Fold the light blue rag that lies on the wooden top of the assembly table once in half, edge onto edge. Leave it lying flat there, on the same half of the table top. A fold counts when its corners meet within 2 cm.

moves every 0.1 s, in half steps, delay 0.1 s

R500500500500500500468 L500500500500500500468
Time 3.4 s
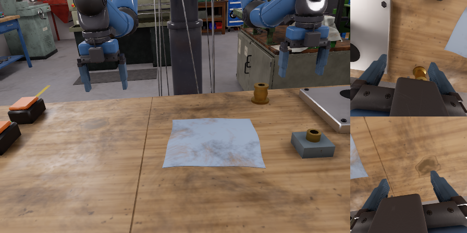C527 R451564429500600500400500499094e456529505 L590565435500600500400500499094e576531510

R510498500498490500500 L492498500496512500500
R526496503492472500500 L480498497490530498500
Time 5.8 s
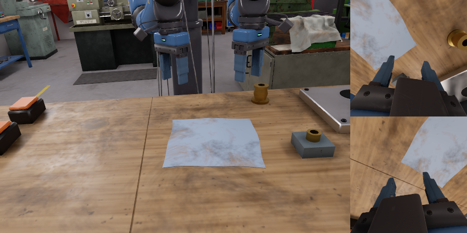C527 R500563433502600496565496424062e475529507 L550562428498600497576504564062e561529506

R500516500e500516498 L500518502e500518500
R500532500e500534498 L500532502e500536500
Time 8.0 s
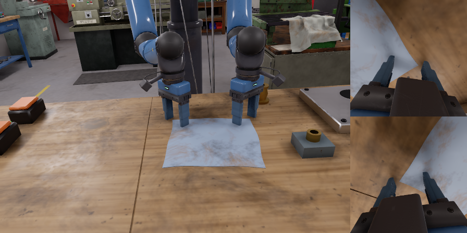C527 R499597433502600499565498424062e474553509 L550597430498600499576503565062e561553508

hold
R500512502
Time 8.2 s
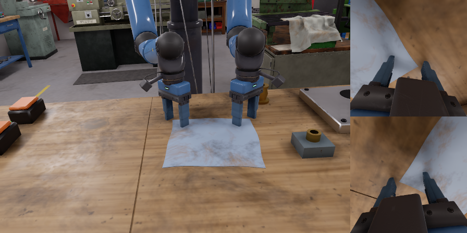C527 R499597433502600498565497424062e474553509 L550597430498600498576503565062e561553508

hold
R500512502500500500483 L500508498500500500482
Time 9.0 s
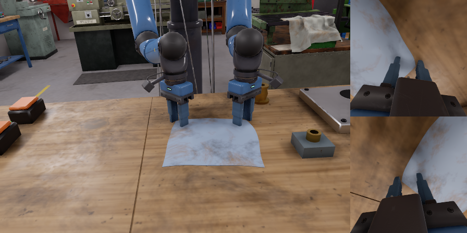C527 R501597431502600497565497424027e475552508 L548597428497600498576504564027e560552507

R502510494502502500490 L496508494500500498490
R502510494500502500490 L494508492500498500490
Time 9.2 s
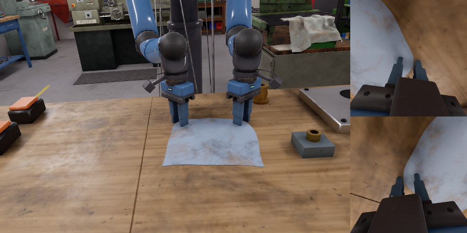C527 R502597431503600497565496424020e475551507 L547597428497600498577504564026e560552507

R502510494500500502491 L492508492500498500490
R504510492500500500492 L492508492500500500500
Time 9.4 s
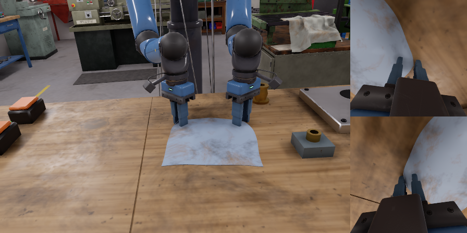C527 R502596430503600497565495424009e476551507 L547597427497600497576504565028e560551506

R506510490 L490508490
R504510492500500500495 L494508492500500500492
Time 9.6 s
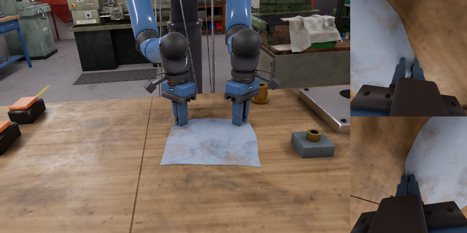C527 R503596430504600496565495424007e476551506 L546597426496600497576505565016e559551506

R506510492 L492508492500500500492
R506510492 L494508494
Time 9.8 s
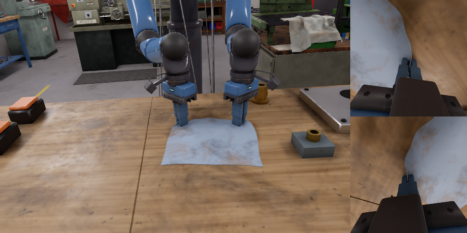C527 R503596429504600496565495424002e476550505 L545597425496600497576505565007e559550505

L496508496500500500495
R502510496
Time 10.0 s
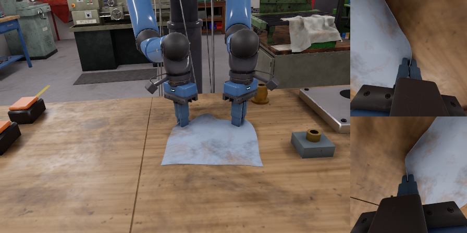C527 R504596428504600496565495424002e476550505 L544597425496600497576505565006e559550504

hold
hold
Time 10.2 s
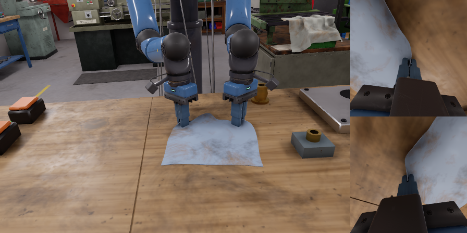C527 R504596428504600496565495424002e476549505 L544597425496600496576505565006e559550505

R500502506506512496500 L502498504506488504500
R500492514508524488500 L504488512512476510500
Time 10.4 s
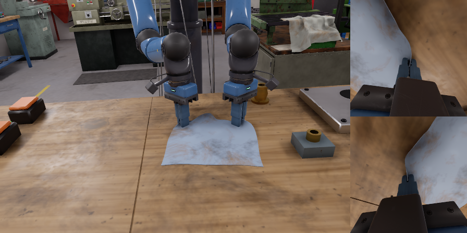C527 R504596428504600496564495423002e477549505 L544597425496600497575505565006e559550505

R497480522506528482500 L506476518510472516500
R497470528505528480500 L505470526507470520500
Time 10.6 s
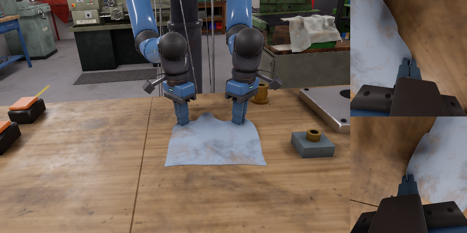C527 R504595430509600499555494417002e475550505 L545595426491600501568506573006e560550504

R495466528505530480500 L509468530507470520500
R493466524505530478500 L509468524507472520500
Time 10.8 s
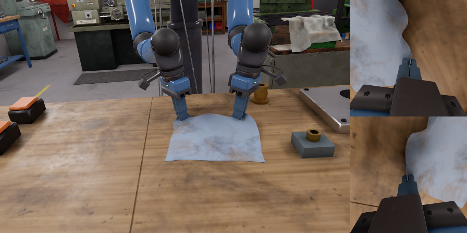C527 R504592433517599499545491411002e473552508 L545592429483598502558509581006e562551506

R492472512503528478500 L510470510505472520500
R492476500503528480500 L510474498505472520500
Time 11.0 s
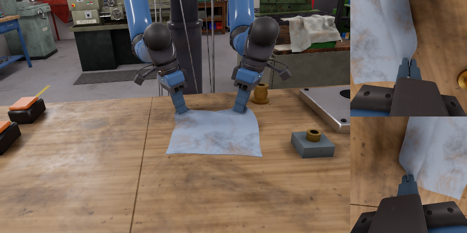C527 R503588435526597497534488407002e471554510 L546588432475597502549511586006e564552507

R494480490504522484500 L504480490506478516500
R496486486506516486500 L502486486508484512500
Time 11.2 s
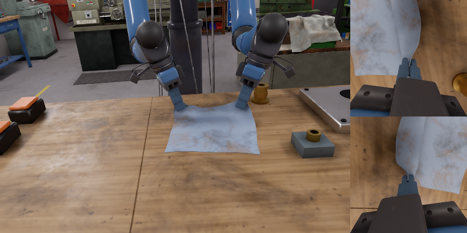C527 R503586435532595496524487404002e469555512 L547585431468595501539513591006e566553508

R496488486508514488500 L502490486510486510500
R496488486508514488500 L500488486510486512500
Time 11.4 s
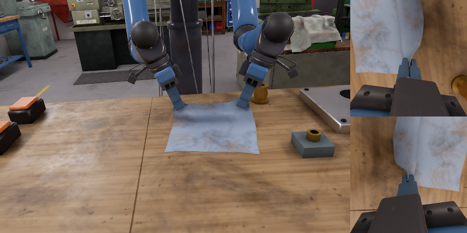C527 R502584433537593496518489402002e468555511 L547584430463593502533511594006e567552506

R494486482508520484500 L499486480512482514500
R497486476511524480500 L501484474514476518500
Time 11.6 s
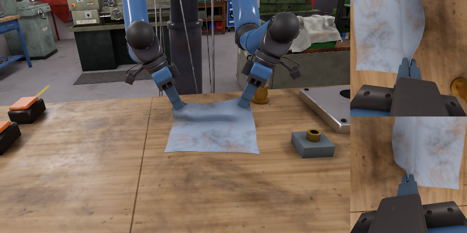C527 R502583431541591497511492401002e467554509 L547583428459591503527509596006e568550504

R497486470513526478500 L499486472515474520500
R497490472511524478500 L499490474516476518500
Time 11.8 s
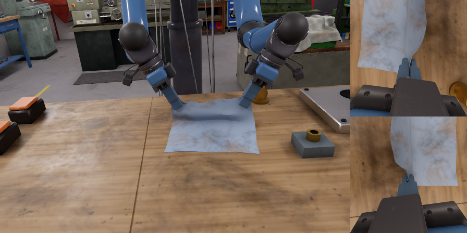C527 R501581428548588497501496400002e465553507 L547581425452587504517505598006e570548501

R498496484506514486500 L500494484510486510500
R500498496 L500498496502496504500
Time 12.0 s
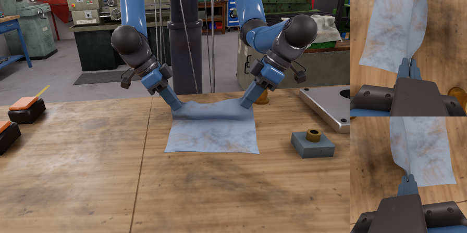C527 R501581425554584496493500400002e463552505 L547580422446584505509500600006e572545498

hold
L500500502
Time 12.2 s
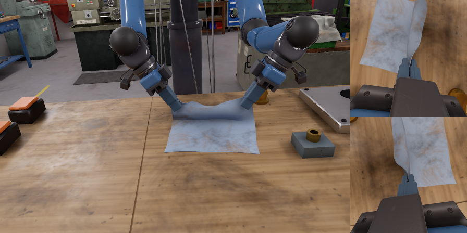C527 R501580425555584496492500400002e463551505 L547580422445583505508500600006e572545497

hold
hold
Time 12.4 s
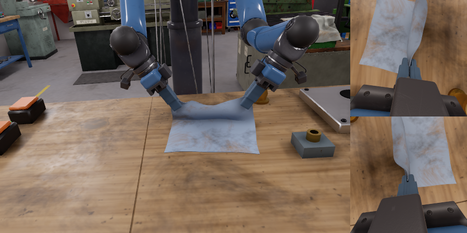C527 R501580425555584496492500400002e463551505 L547580422445583505508500600006e572545498

hold
hold
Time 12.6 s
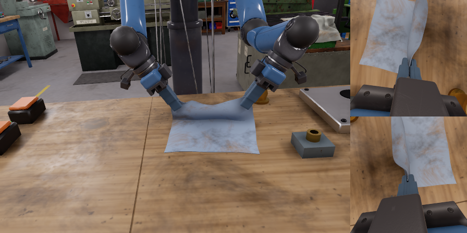C527 R501580425555584496493500400002e463551505 L547580422445584505508500600006e572545498

hold
hold
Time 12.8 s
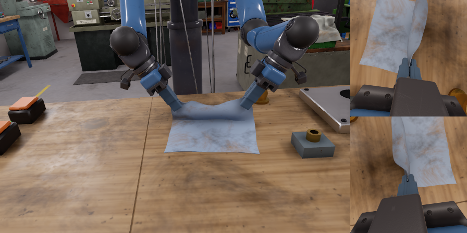C527 R501580425555584496493500400002e463551505 L547580422445584505508500600006e572545497

hold
hold
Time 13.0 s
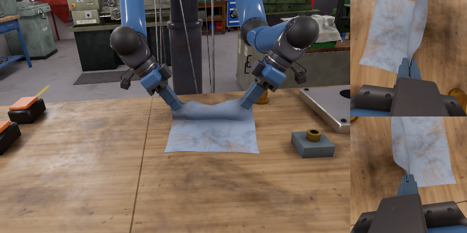C527 R501580425555584496493500400002e463551505 L547580422445584505508500600006e572545497

hold
R495510468500504500500 L495508462
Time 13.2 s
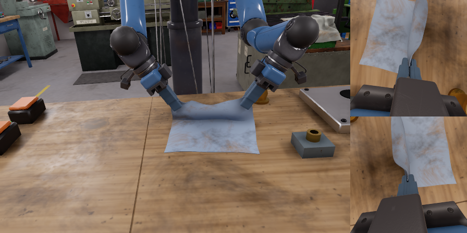C527 R501580425555584496493500400002e463551505 L547580422445584505508500600006e572545498

R488520438500506500500 L490518424500502500500
R486532432498504500500 L492530422498504498500
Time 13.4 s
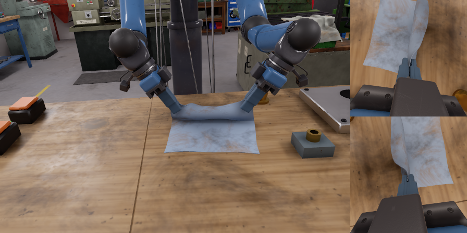C527 R500582421555584495491500400002e463550503 L546581416445583505509500600006e572542495

R490542440494504502500 L494542436492500498500
R493540454486502502500 L497540452486498500500
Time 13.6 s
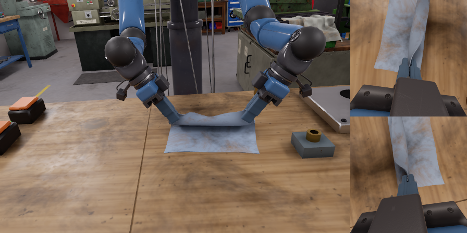C527 R499586413555584494490500401002e463546497 L545586408445584505510500599006e572533486

R495530470480500501500 L499532468480500501500
R496518486482502502500 L500520482482500502500
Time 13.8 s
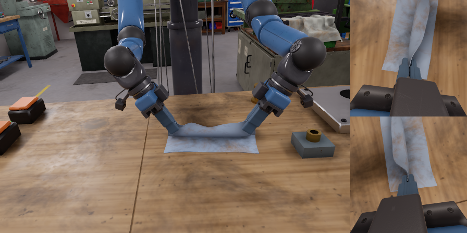C527 R498591408554583489490494401002e462544495 L545590403445584501510506599006e572528482

R498508496492502502500
hold
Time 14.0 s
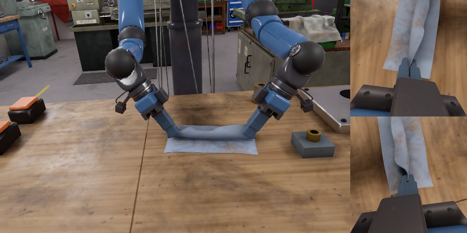C527 R498591407554583484489488401002e462545496 L545592402445583496510512599006e572528482

hold
R500504500
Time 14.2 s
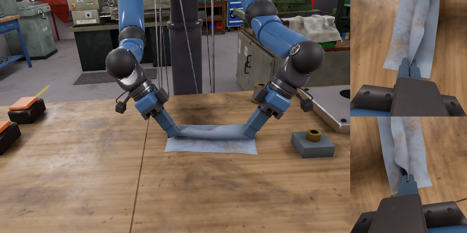C527 R498592407554583484489488401002e462545496 L545592402445583496510512599006e572529483

hold
hold
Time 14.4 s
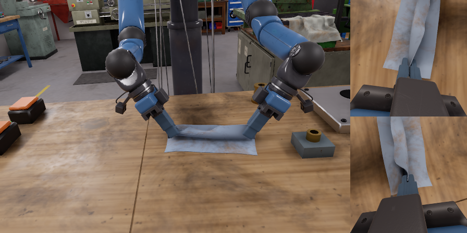C527 R498592407554583484489488401002e462545496 L545592401445583496510512599006e572529483

hold
R500504502500500500540 L500500500500500500536
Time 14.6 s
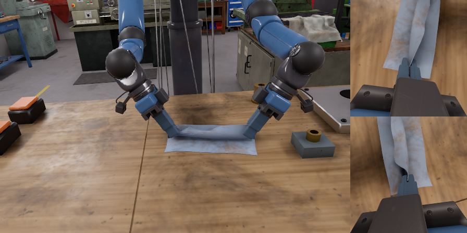C527 R498592407554583484489488401002e462545496 L545592402445583496510512599006e572528482

hold
L500500500
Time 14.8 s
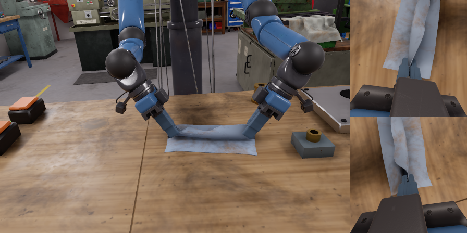C527 R498592407554583484489488401002e462545496 L545592402445583496510512599007e572528482

hold
hold
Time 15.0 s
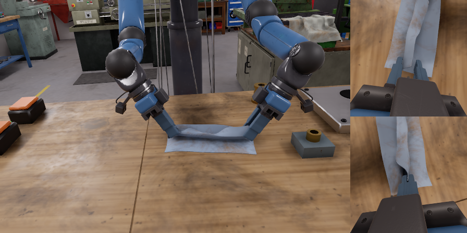C527 R498592407554583484489488401015e462545496 L545592402445583496510512599042e572529483

hold
R500498500
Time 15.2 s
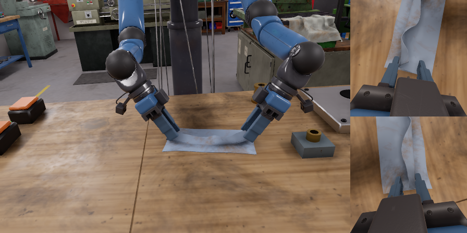C527 R498592407554583484489488401037e462545496 L545592402445583496510512599042e572529483

hold
hold
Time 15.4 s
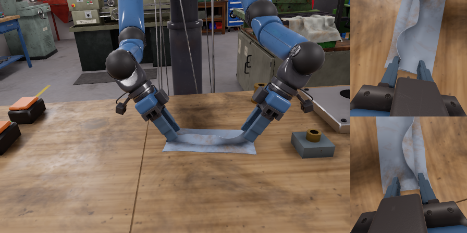C527 R498592407554583484489488401042e462545496 L545592402445583496510512599042e572529483

hold
hold
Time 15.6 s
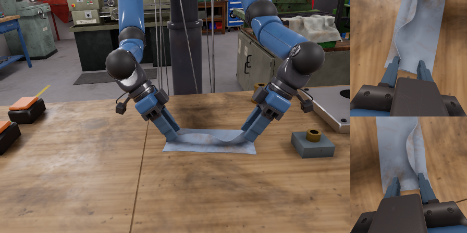C527 R498592407554583484489488401042e462545496 L545592402445583496510512599042e572529483

hold
hold
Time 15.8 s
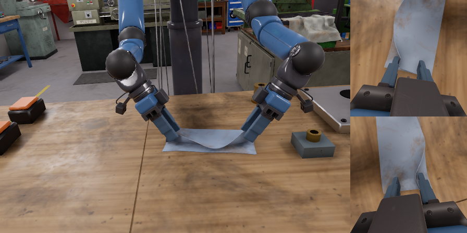C527 R498592407554583484489488401042e462545496 L545592402445583496510512599042e572529483

hold
R500498500500500500524 L502498500500500500524
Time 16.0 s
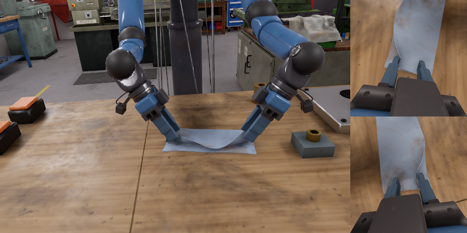C527 R498592407554583484489488401042e462545496 L545592402445583496510512599042e572529483

R494488500 L508488498
R484472500500500500540 L516472496500500500540
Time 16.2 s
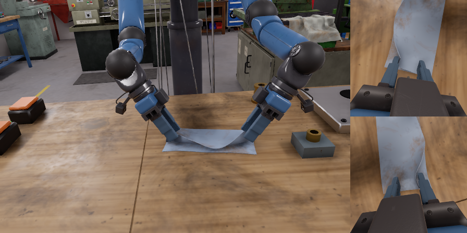C527 R498592407554583484489488401042e462545496 L545592401445583496510512599042e572528482

R470448505500500500540 L528448499500500500536
R462432511500500500539 L538432501500500500532
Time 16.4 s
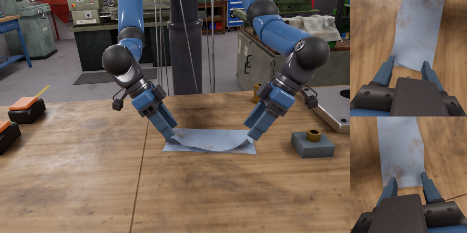C527 R496588407554583484489488401062e462545496 L548588401445583496510512599069e573528482

R464436511 L536436505
R472446509 L530446505
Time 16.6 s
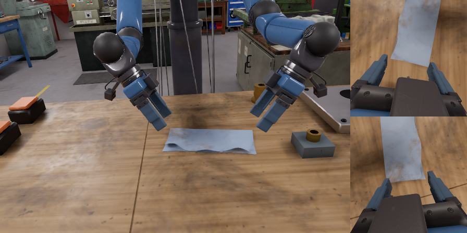C527 R491580408553583484489488401082e460545497 L552580401445583495510512599094e575529483

R478450507500498500500 L524450503
R478454505 L522454501
